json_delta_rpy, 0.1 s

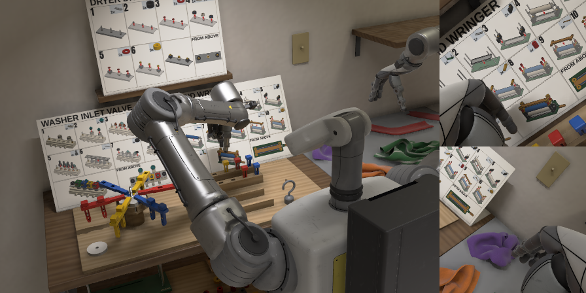R 460 -513 250, 0 0 -100, 100 0 0, 104, tips 9 -10 133, 25 112 135, 7 113 135, -11 113 131. L 704 -48 139, 0 0 -100, -99 13 0, 14, tips 15 -29 134, 16 -72 136, 7 -47 80, -11 -44 71. Base. Camera -627 596 826, 82 -39 -42, -46 -89 -8

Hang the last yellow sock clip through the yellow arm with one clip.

{"left": {"position": {"x": 0.3, "y": -1.2, "z": -7.0}, "rotation": {"roll": 0.0, "pitch": 0.0, "yaw": 0.3}}}
